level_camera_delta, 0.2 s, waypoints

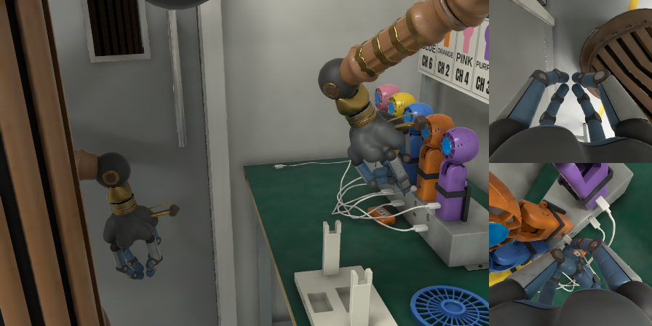R 327 473 1006, 53 84 7, -84 54 -11, 0, tips 0 34 115, 10 4 178, -1 -8 139, -6 2 175. L -275 716 1074, 13 99 9, 82 -6 -57, 16, tips 0 18 179, 18 0 178, 0 -18 179, -17 0 178. Base. Camera 1386, -1 38 93, 100 4 0

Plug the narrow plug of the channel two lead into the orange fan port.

R504498498t500500505i489500493m500495491r511500493 L500501500500500500499t500500500i500500500m500500500r500500500 B500500500
